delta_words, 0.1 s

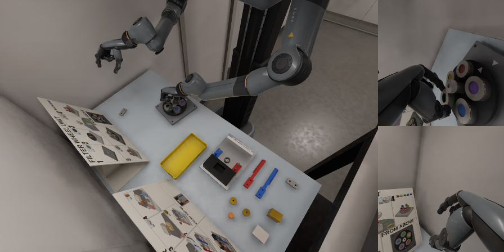R -374 485 606, -43 82 -37, -89 -33 30, 31, tips 17 14 124, 26 79 125, 6 44 75, -13 40 67. L -154 694 552, -40 86 -31, 72 9 -69, 18, tips 17 -23 123, 26 -69 125, 6 -45 64, -14 -43 56. Camera 1643, -6 85 52, 100 6 0

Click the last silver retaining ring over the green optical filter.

R right 0 close 1t500500500i500499501m500500500r500500499 L down 6 close 15t503483496i499517495m500500500r500500500
